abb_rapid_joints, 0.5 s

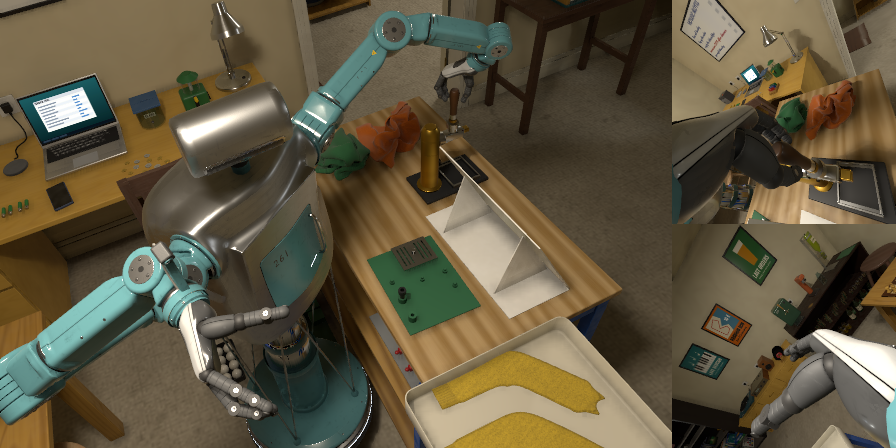R joints 32 103 23 137 -114 76 -12, 408 -357 641, 93 37 0, 35 -89 -29, 96, tips 15 -12 123, 21 106 124, 4 106 125. L joints -18 122 -17 63 -60 105 -28, 244 672 323, 0 0 -100, 100 8 0, 35, tips 15 -22 124, 24 -72 125, 7 -72 125. Torso joints 372. Base. Camera 695 -556 1223, -42 54 -73, 85 51 -11
T_ROB_R: MoveAbsJ [32.0,103.2,23.2,137.4,-114.4,76.4,-11.6], vmax, fine, tool0;
T_ROB_R: g_MoveTo 96.0;
T_ROB_R: Set_thumb [15.0,-11.9,123.1];
T_ROB_R: Set_index [21.2,105.6,124.3];
T_ROB_R: Set_middle [4.0,106.2,125.3];
T_ROB_L: MoveAbsJ [-17.8,121.9,-16.7,62.9,-59.6,105.1,-28.3], vmax, fine, tool0;
T_ROB_L: g_MoveTo 34.9;
T_ROB_L: Set_thumb [15.3,-22.1,124.1];
T_ROB_L: Set_index [23.9,-71.8,124.9];
T_ROB_L: Set_middle [6.8,-72.1,125.1];
Set_torso [372.3];
Set_base [0.0,0.0,0.0];

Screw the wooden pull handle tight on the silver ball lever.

T_ROB_R: MoveAbsJ [32.0,103.2,23.2,137.3,-114.4,76.3,-11.6], vmax, fine, tool0;
T_ROB_L: MoveAbsJ [-37.2,120.8,-13.6,37.5,-36.5,115.6,-13.2], vmax, fine, tool0;
T_ROB_L: g_MoveTo 34.6;
T_ROB_L: Set_thumb [15.6,-21.8,124.1];
T_ROB_L: Set_index [23.9,-71.0,124.9];
T_ROB_L: Set_middle [6.8,-72.2,125.1];
Set_base [-0.1,-0.1,0.0];
